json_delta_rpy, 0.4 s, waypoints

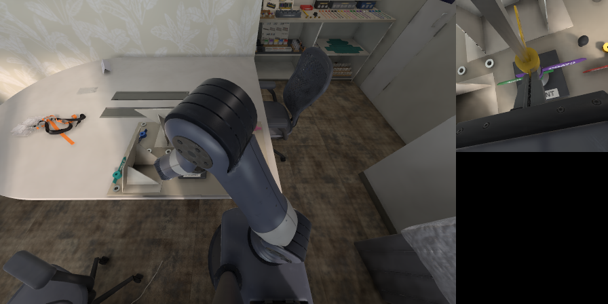R 386 346 181, 65 1 -76, 1 -100 0, 2. Base. Head 0 56. Camera 11 155 778, 56 0 -83, 0 -100 0

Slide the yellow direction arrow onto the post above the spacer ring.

{"arm": {"position": {"x": 0.0, "y": -2.0, "z": -10.0}, "rotation": {"roll": -0.1, "pitch": 0.1, "yaw": -0.2}, "grip": 0.00}, "base": {"forward": 0.2, "left": -0.8, "turn_left": 0.0}}
